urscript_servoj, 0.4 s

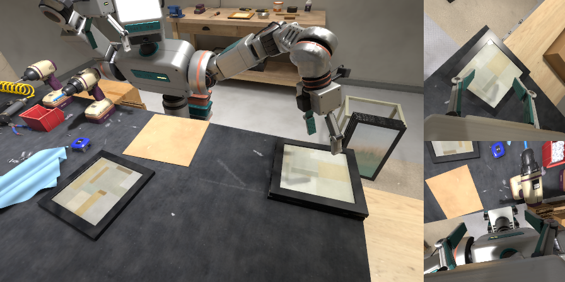R joints 170 2 -88 68 -94 145 -160, 419 23 305, 0 0 -100, 0 -100 0, 144. L joints 15 123 7 67 -117 117 67, 495 795 142, -2 34 -94, 82 54 17, 101. Torso joints 130. Camera 1041 682 570, -68 -30 -67, -36 93 -5
servoj([2.9607, 0.0362, -1.5312, 1.1821, -1.6447, 2.5260, -2.7907]) # right
rq_move(0) # right
servoj([0.2625, 2.1525, 0.1219, 1.1628, -2.0460, 2.0485, 1.1691]) # left
rq_move(76) # left
set_torso([0.130])

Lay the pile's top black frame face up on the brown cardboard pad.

servoj([2.9613, 0.0358, -1.5319, 1.1812, -1.6446, 2.5272, -2.7922]) # right
servoj([0.0192, 2.1449, 0.1690, 0.8903, -1.9955, 1.8127, 0.8018]) # left
rq_move(90) # left
